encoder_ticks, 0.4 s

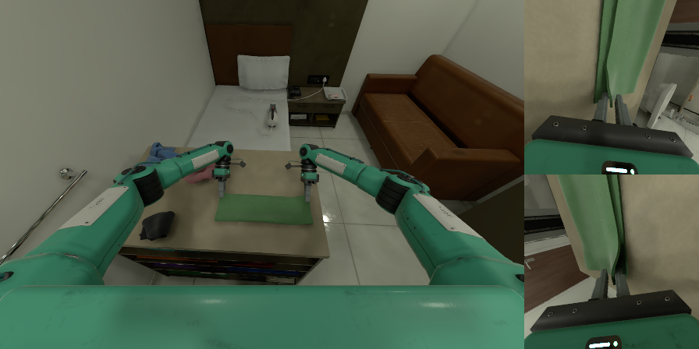R joints 60 23 -80 55 95 -110 -53, 556 -202 828, -72 4 -70, 70 -4 -72, 14. L joints 63 16 -85 46 95 -111 -61, 579 184 828, -72 4 -70, -69 4 72, 14. Torso joints 719. Base. Head 0 50. Camera 134 0 1505, 64 0 -77, 0 -100 0
2731,2310,1135,2679,3131,800,1445,14,2770,2233,1076,2576,3124,786,1352,14,719,0,0,2048,2048,2616

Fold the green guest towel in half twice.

2754,2289,1106,2627,3148,803,1416,18,2779,2201,1073,2507,3116,777,1313,18,719,0,0,2048,2048,2616
